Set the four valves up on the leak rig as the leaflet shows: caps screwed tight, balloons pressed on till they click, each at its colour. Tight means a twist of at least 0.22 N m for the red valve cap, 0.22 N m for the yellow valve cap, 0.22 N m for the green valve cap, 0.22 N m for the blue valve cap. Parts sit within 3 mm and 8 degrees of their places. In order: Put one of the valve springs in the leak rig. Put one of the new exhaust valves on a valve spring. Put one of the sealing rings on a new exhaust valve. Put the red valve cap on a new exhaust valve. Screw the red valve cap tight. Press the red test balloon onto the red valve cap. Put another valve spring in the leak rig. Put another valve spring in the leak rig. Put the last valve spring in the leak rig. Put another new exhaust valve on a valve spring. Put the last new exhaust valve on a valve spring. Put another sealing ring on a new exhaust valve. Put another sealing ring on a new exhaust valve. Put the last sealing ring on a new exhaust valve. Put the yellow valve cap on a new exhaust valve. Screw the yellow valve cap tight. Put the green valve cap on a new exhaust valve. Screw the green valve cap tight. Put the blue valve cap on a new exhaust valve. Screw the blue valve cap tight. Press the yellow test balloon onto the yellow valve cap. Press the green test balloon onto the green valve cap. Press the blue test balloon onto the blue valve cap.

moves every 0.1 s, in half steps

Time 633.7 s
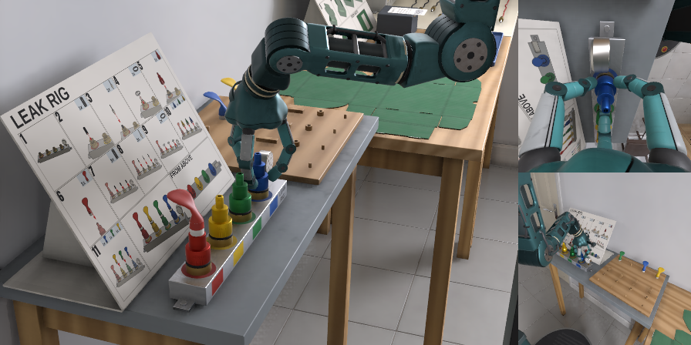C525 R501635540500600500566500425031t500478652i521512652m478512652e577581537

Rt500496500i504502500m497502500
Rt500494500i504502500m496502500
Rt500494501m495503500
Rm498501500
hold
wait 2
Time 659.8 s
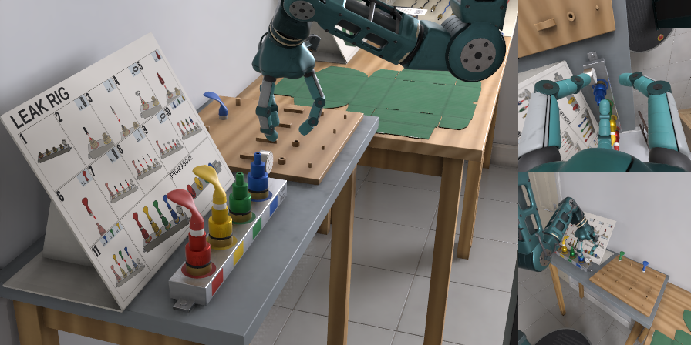C525 R512618550501600499543499410050t500467652i529517653m471517652e581581538

R475500611502504501500
R472500612502506501500
R474500612502506501500
R468502610504504502500
R452506593
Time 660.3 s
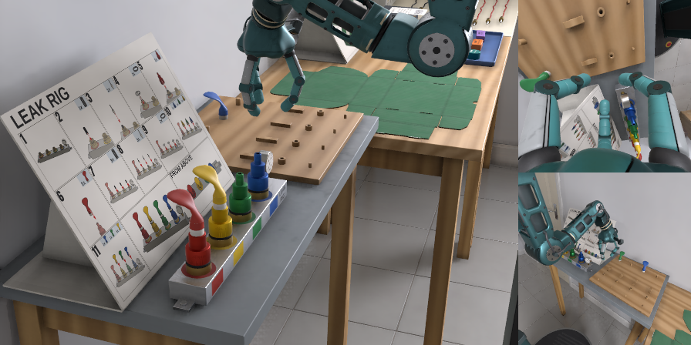C525 R504618581500600499539499408050t500467652i529517653m471517652e571580542

R429508573502502501500
R417508561
R416508559
R419510551
R423512540
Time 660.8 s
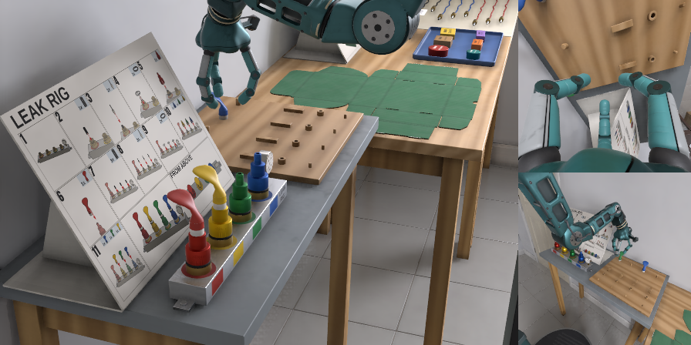C525 R484621596501600499539499408050t500467652i529517653m471517652e551574552

R432514524
R438518509
R448522501
R460522497
R477518497
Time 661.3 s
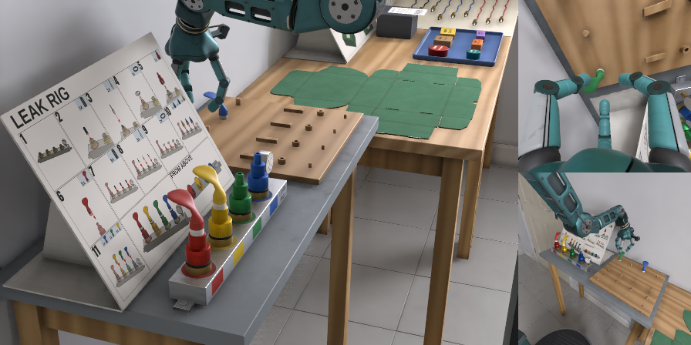C525 R470626598500600500539499408050t500467652i529517653m471517652e539567556

R492514499
hold
hold
R500500500
hold
hold
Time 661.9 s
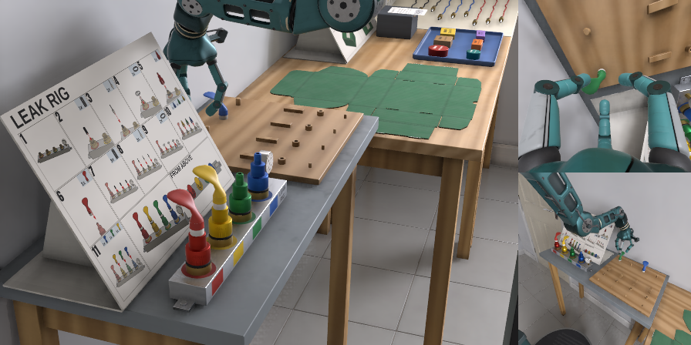C525 R470627598500600500539500408050t500467652i529517653m471517652e538567556

R497506501
R497512501500502500500
R497520501
R497524501500502500500
R498530499
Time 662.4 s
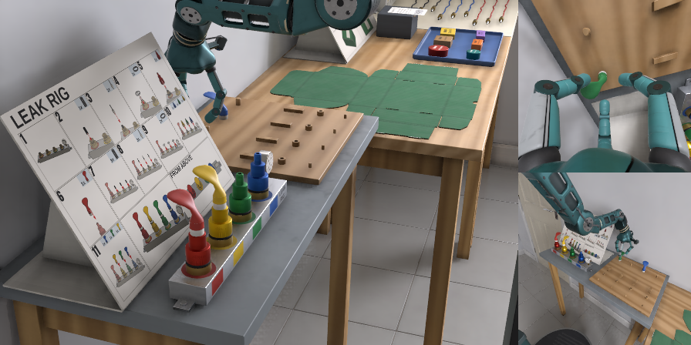C525 R470631598500600500538500407050t500467652i529517653m471517652e537566557

R498532499
R501534498
R500532500
R500526500
R498518499
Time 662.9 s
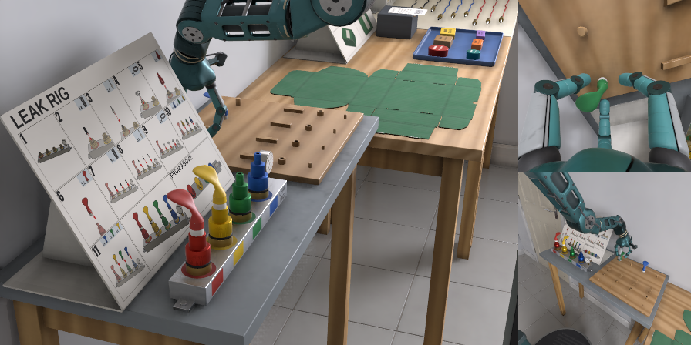C525 R469639598500600500538499407050t500467652i529517653m471517652e535565557

R500510500
R500504500
hold
hold
R500502500t500502500i497498500m502499500
R498504499t500504500i495497500m504498500
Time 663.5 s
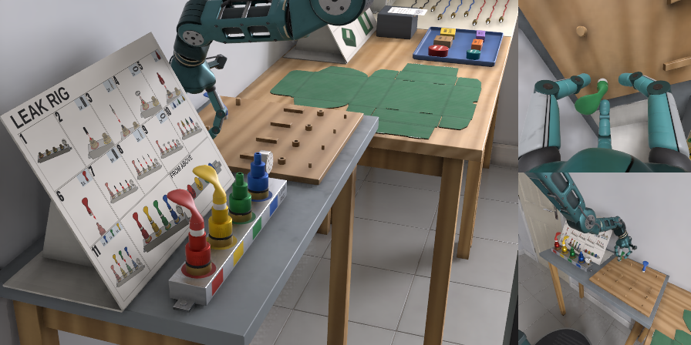C525 R469640598500600500538500407050t500467652i529517653m471517652e534564558

R496506500
R494506500t500504501i495497500m504498500
R496508500t500504501m504498500
R496508500t500504500m504498500
R498508499t500503499i495497499m504497499
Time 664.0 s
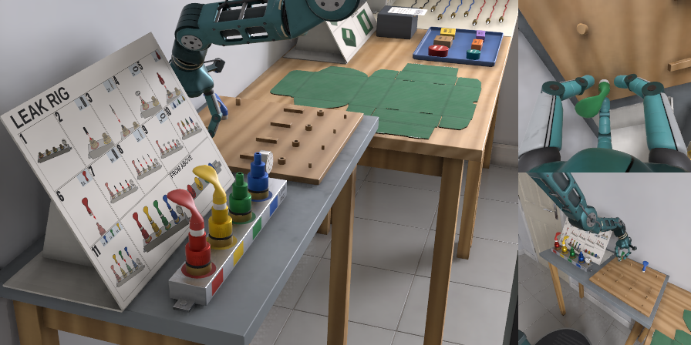C525 R468642598500600500538500407036t500474653i522513653m477513652e532563558

R500508500t500502500i499500500m502499500
R500506500t500501500
R500504500
R500502500
hold
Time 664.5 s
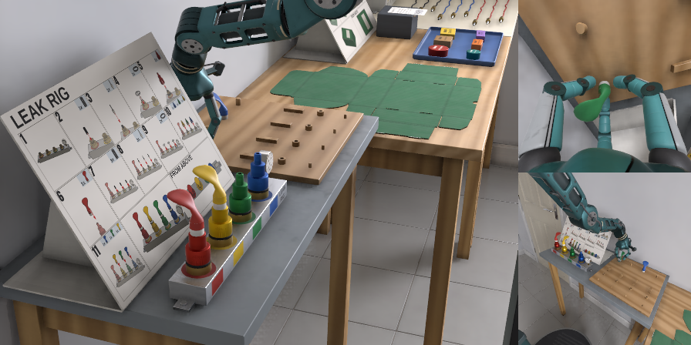C525 R468644598500600500538500407032t500475652i521512653m479512652e532562558

hold
Rt500503500i497499500m502499500
Rt500505500i495497500m504498500
Rt500505500m504498500
Rt500505500i495497500m504498500
Rt500505500i495497500m504497500
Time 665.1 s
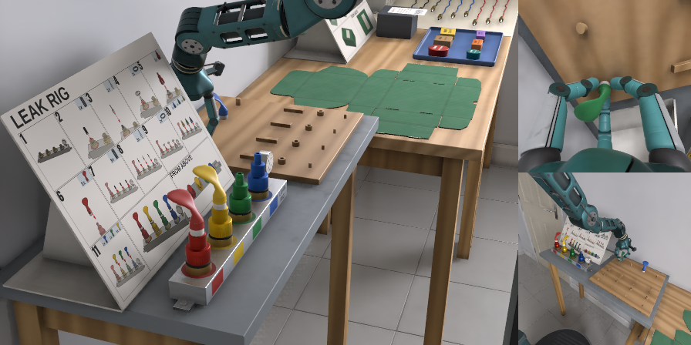C525 R468644598500600500538500407022t500481652i516509653m483510652e532562558

Rt500505500i495497500m504497500
Rt500505500i495497500m505497500
Rt500501499i499499499m501499499
Rt500503498i495497497m506497497
Rt500506496i490495494m510494494
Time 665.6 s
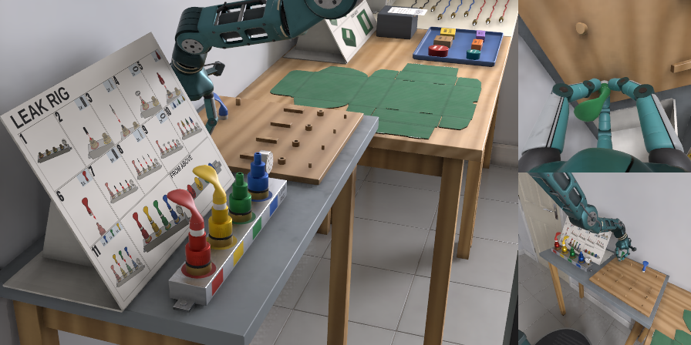C525 R468644598500600500538500407015t500485652i513507653m485509653e532562558

Rt500509496i488493493m512493493
Ri489494494
hold
hold
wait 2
R500492500t500514493i482490489m519489489
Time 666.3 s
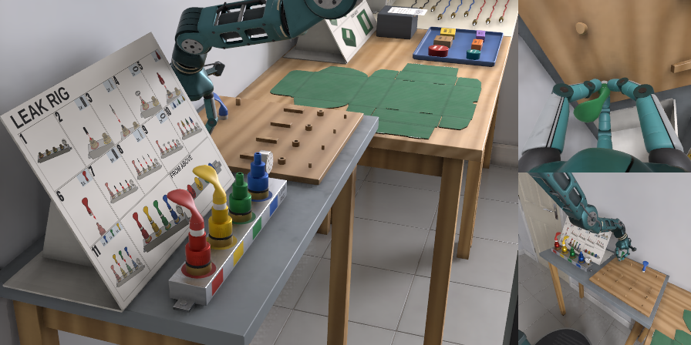C525 R468644598500600500538500407013t500485652i512507652m485508652e532562558

R500484500t500522487i473484479m529483479
R500476500t500524485i470483476m531482476
R502472501t500524485m531482476
R502468501i472484478
R503464499
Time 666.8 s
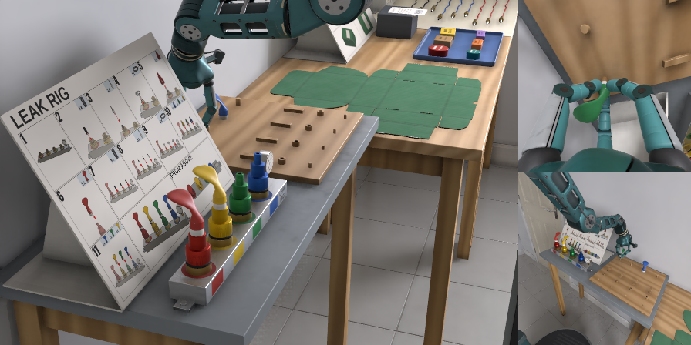C525 R468637598500600500538500407011t500486651i510506651m486508652e534564557

R509452499
R519442501500498500500
R535440499
R552446495501498498500
R568452491
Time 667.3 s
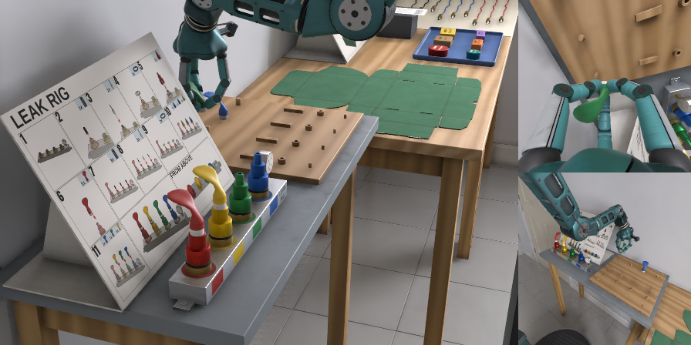C525 R476623597500600500539501408011t500486651i510506651m486508652e542570555

R580458485
R585474465498500499500
R586486448
R586494436
R582494432m531481475
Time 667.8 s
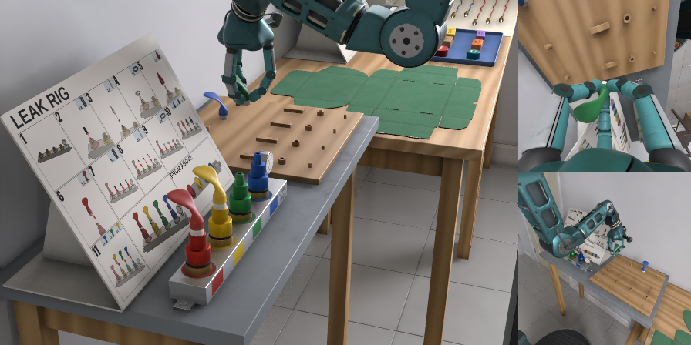C525 R496617588499600500539500408011t500486651i510506651m486508652e561578547

R560498421
R534500410
R515502400m531481475
R506500395i472485479m531481475
R501500392i472485479m531481475
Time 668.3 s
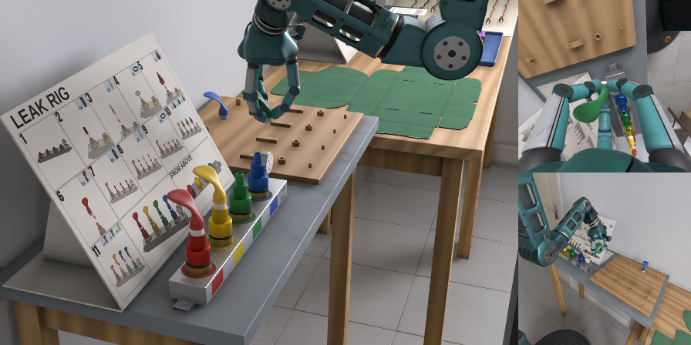C525 R505617565500600500539500408011t500486651i510506651m486508652e574581539

R496502393i472485479m531481475
R486502397498504499500i473485479m531480475
R473502401498506499500i473485479m531480475
R464502403498506499500t499524485i473485479m531480475
R461502404498506499500t499524485i473485479m531480475
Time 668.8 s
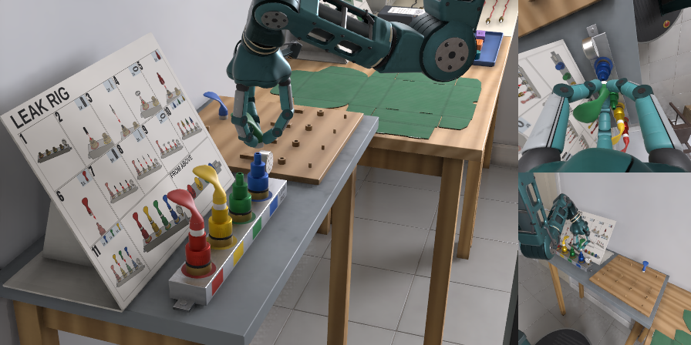C525 R500617536500600500536500407011t500486651i510506651m486508652e569580535

R467504417498510499500t499524485i473485479m531480475
R472506435498510499500t499524485i473485479m531480475
R478508448498512499500t499524485i473485479m531480475
R481508458500510500500t499524485i473485479m531480475
R488508476500510500500t499524485i473485480m531480475
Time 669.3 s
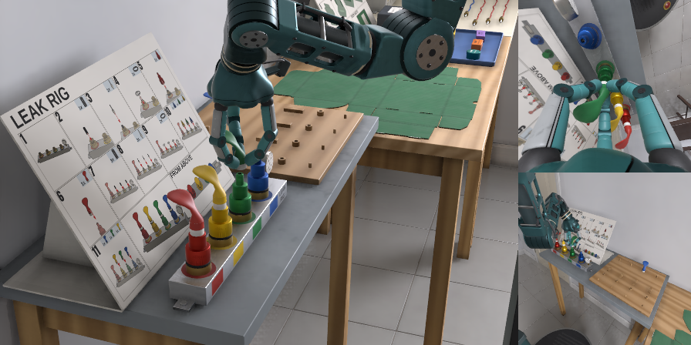C525 R494619522500600500527500404011t500486651i510506651m486508652e558577529

R495506491498508499500t499524485i473485480m531480475
R498504499t499524485i473485480m531480475
Rt499524485i473485480m531480475
R502500501499500502500t499524485i473486480m531479475
Rt499524485i473486480m531479475
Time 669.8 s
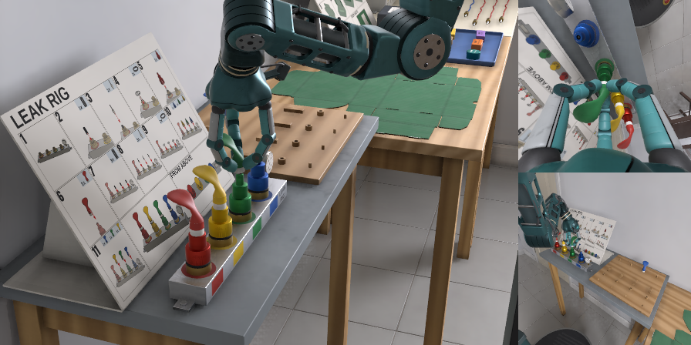C525 R494620521500600500524500403011t500486651i510506651m486508652e557577528

Rt499524485i473486480m531479475
Rt499524485i473486480m530479475
Rt499524485i473486480m530479475
R498502499500502500500t499524485i473486480m530479475
R500504500500504500500t499524485i473486480m530479475
R500504500500506500500t499524485i473486480m530479475
R500506500t499524485i473486481m531479475
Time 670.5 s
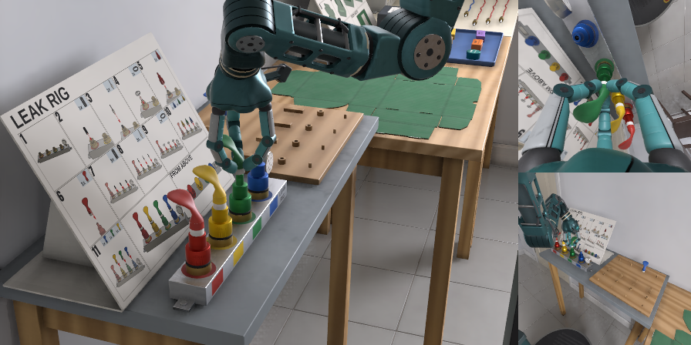C525 R494620521500600500522500402011t500486651i510506651m486508652e557577528

R498506499t499524485i473486481m531479475
R500508500t499524485i473486481m531479475
R500508500t499524484i473486480m531479474
R500510500t499524484i473486480m531479474
R498510499t499524485i473486481m531479474
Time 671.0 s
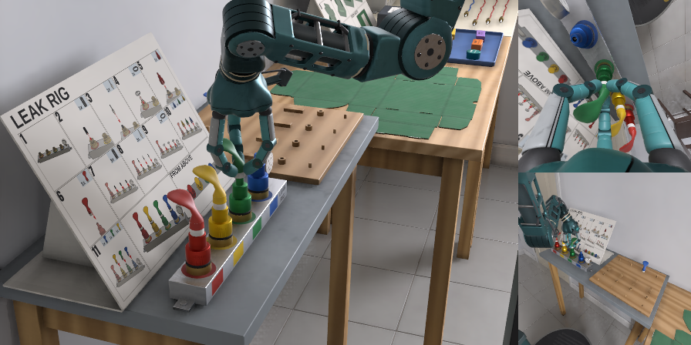C525 R494622521500600500521500402011t500486651i510506651m486508652e557577528

Rt499524485i473486480m531479474
R498504499t499524485i473486481m531478474
Rt499524485i473486481m531478474
Rt499524485i474486481m531478474
Rt499524485i474486481m531478474
Rt499524485i474486481m531478474
R498502499t499524485i474486481m531478473
R498504499t499524485i474486481m531478473
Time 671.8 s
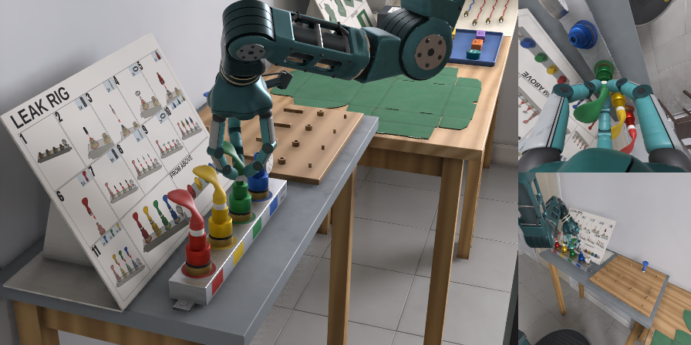C525 R494623521500600500521500402011t500486651i510506651m486508652e558577528

R498506499t499524485i474486481m531478473
R498506499t499524485i474487481m530478474
R498506499t499524485i474487481m530478474
R498508499t499524485i474487481m530478474
R498508499t499524485i474487481m531478473
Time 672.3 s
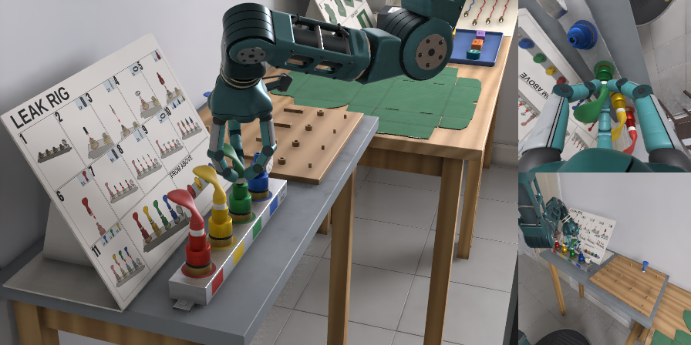C525 R494624521500600500521500402011t500486651i510506651m486508652e558577528

R498508499t499524485i474487481m531478473
R498508499t499524485i474487481m530478474
R498508499t499524485i474487481m530478474
R498508499t499524486i474487482m530478475
R498510499t499524486i474487482m530478475
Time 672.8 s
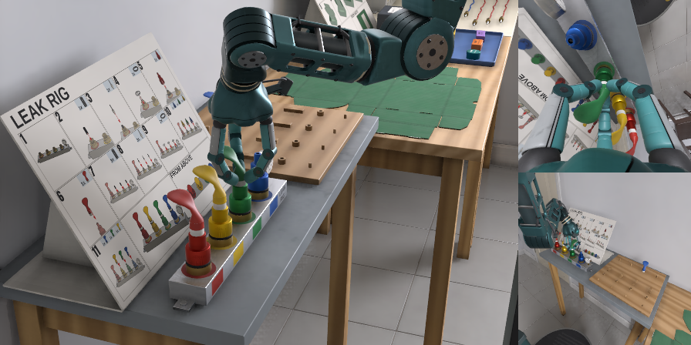C525 R494625521500600500521500402011t500486651i510506651m486508652e558577529

Rt499524485i474487482m530478475
Rt499524485i474487482m530478475
R496508498501500498500t499524485i474487482m530478475
Rt499524485i474487482m530478475
Rt499524485i474487482m530478475
Rt499524485i474487482m530478475
Rt499524485i474487482m530478475
R496506498t499524485i474487482m530478475
R496504500t499524485i474487482m530478475
R496500500t499524485i475487482m530478475
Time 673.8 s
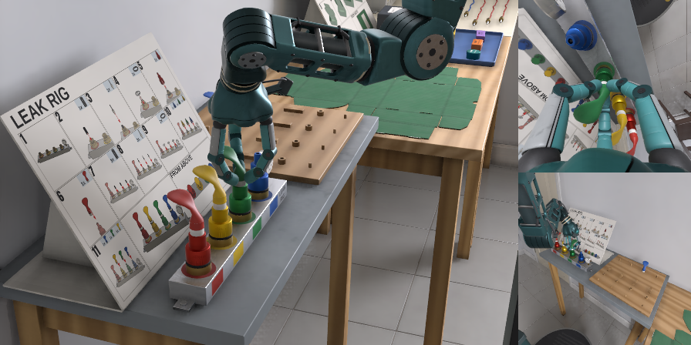C525 R494625521500600500521500402011t500486651i510506651m486508652e558577528

R496498500t499524485i474487482m530478475
R496496500t499524485i474487482m530478474
Rt499524485i474487482m530478474
R498494499t499525485i474487482m530478474
Rt499525485i474487482m530478474
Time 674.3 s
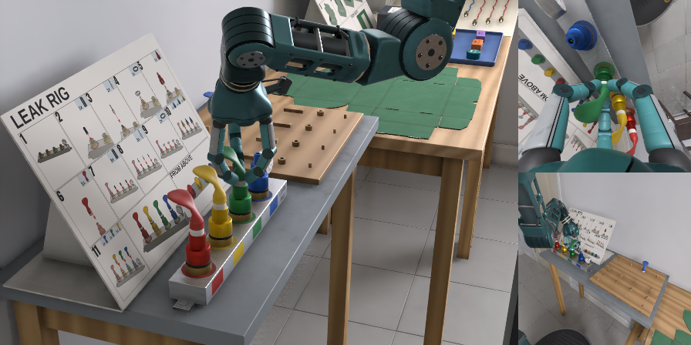C525 R494625521500600500521500402011t500486651i511506652m486508652e558577528

Rt499525485i474487482m530478474
Rt499524485i475487482m530478474
Rt499524485i475487482m530478474
Rt499525484i475487482m530478474
R497496501t498525484i475487482m530478474
R497494501t498525484i475487482m530478474
R498490499t498525484i475487482m530478474
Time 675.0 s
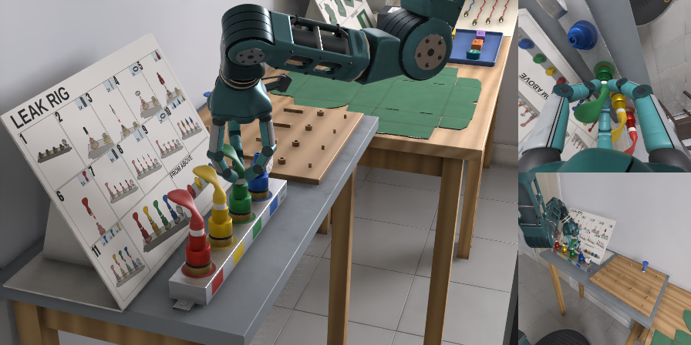C525 R494624521500600500521500402011t500486651i511506652m486508652e558577528

R498486499t498525484i475487482m530478474
R497486501t498524485i475487482m530478474
R497486501t498524485i475487483m530478474
R497488501t498525485i475487483m530477474
R497492501t498525485i475488483m530477474
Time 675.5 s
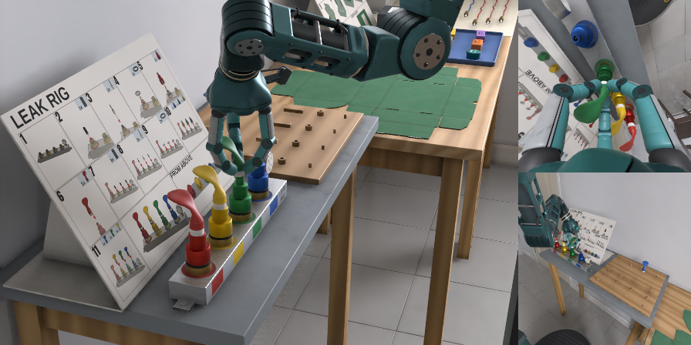C525 R494621521500600500521500402011t500486651i510506652m486508652e557577528

R500498500t498525484i475488482m529478474
Rt498525485i475488483m529478475
Rt498525485i475488483m529478475
R502500501t498525485i475488483m529477475
Rt498525485i475488483m529477475
Rt498525484i475488483m529477474
R502502501t498525484i475488483m529477474
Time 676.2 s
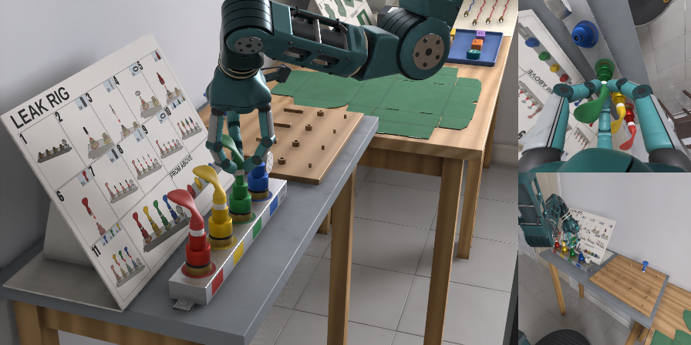C525 R494620521500600500521500402011t500486651i510506652m486508652e557577528

Rt498525484i475488483m529477474
Rt498525484i475488483m529477474
Rt498525484i476488483m529477474
Rt498524484i476488483m529477474
Rt498524484i476488483m529477474
R498500499t498524485i476488483m529477474
R498502499t498524485i476488483m529477474
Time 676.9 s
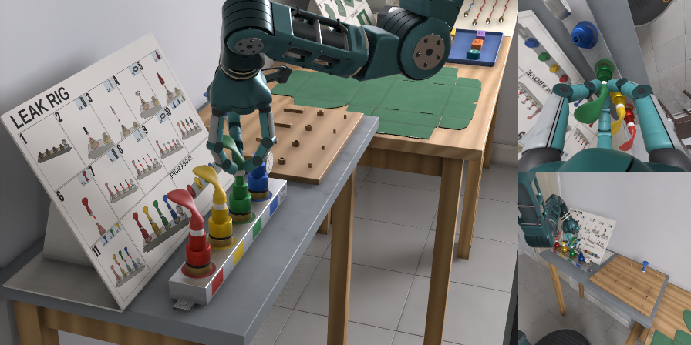C525 R494621521500600500521500402011t500486651i510506652m486508652e557577528

Rt498524485i476488483m529477474
R501504498t498524485i476488483m529477474
R501506498t498524485i476488483m529477474
R500508500t498524485i476488483m529477474
R500510500t498524485i476488484m529477474
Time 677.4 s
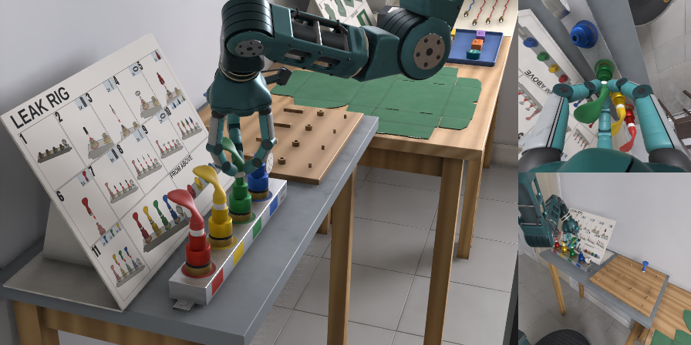C525 R494621521500600500521500402011t500486651i510506651m486508652e557577528

R498510499t498524485i476488484m529477474
Rt498524485i476488484m529477474
R498504499t498524485i476488484m529477474
Rt498524485i476488484m529477474
Rt498524485i476489484m529477474
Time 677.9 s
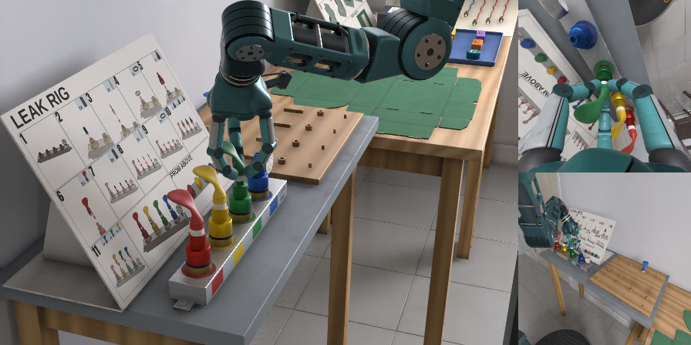C525 R494623521500600500521500402011t500486651i510506651m486508652e557577528

Rt498524485i476489484m529477474
Rt498524485i476489484m529477474
Rt498524485i476489484m529477474
R498502499t498524485i476489484m529477474
R498506499t498524485i476489484m529477474
R498508499t498524485i476489484m529477474
R498510499t498524485i476489484m529477474
R498510499t498524485i476489484m529477474
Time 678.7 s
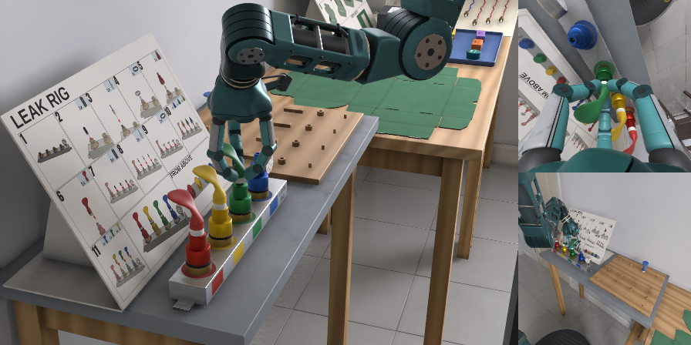C525 R494624521500600500521500402011t500486651i511506651m486508652e558577528

R498510499t498524485i476489484m529477474
R498508499t498524485i476489484m529477474
R498508499t498524485i476489484m529477474
R498508499t498524485i476489484m529477474
R498510499t498524485i476489484m529477474
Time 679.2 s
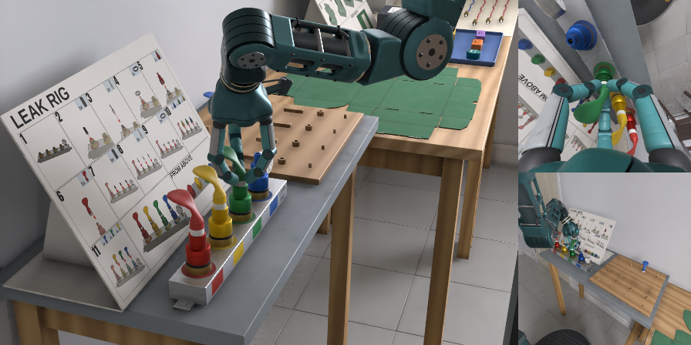C525 R494625521500600500521500402011t500486651i511506651m486508651e558577528

R496510498t498524485i476489484m529477474
R496512498t498524486i476489485m529477475
Rt498524486i477489485m529477475
R496512498t498524486i477489485m529477475
R496514498t498524486i477489485m529477475
Rt498524485i477489485m529477475
Rt498524485i477489485m528477475
Rt498524485i477489485m528477475
Rt498524485i477489485m528477475
R496512498t498524485i477489485m528477475
R496510498t498524485i477489485m528477475
R496508498t498524485i477489485m528477475
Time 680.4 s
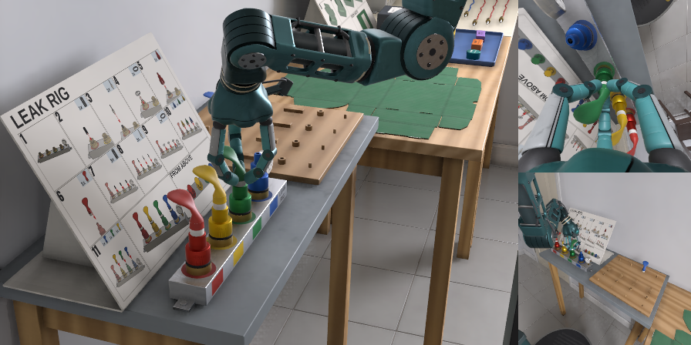C525 R494625521500600500521500402011t500486651i511506651m486508651e558577528

R496506498t498524485i477489485m528477475
R496504498t498524485i477489485m528477475
R496502498t498524485i477489485m528477475
R496500498t498524485i477489485m528477475
R496498498t498524485i477489485m528477475
R496496498t498524485i477489485m528477475
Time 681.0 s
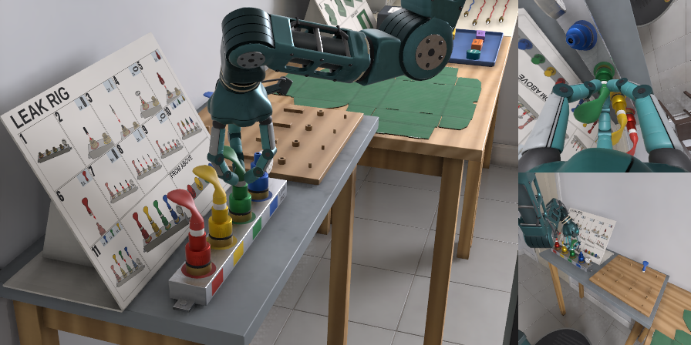C525 R494625521500600500521500402011t500486651i511506652m486508651e558577528

Rt498524485i477489484m528477475
Rt498524485i477489484m528477475
Rt498524485i477489484m528477475
Rt498524485i477489484m528476475
Rt498524485i477489484m528476475
Rt498519489i482491489m522481482
R496498498t500507497i494497497m508493495
R496500498t500499500i501500500m499500500
Rt500499500
R498502499t500498500i501501500m499501500
R498502499t500498499i501501499m499501499
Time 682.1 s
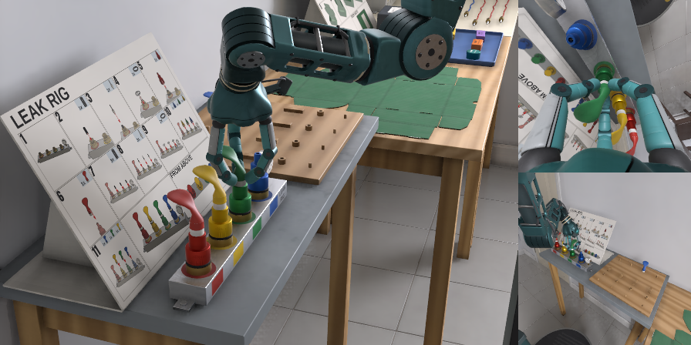C525 R494625521500600500521500402017t500483652i513508652m484509652e558577528

Rt500495500i506503500m495503500
R503500499t500487500i514508499m490506500
R507498499i513508500m491505501
R512498498500498500500t500493501i508505501
R517498496500496500500
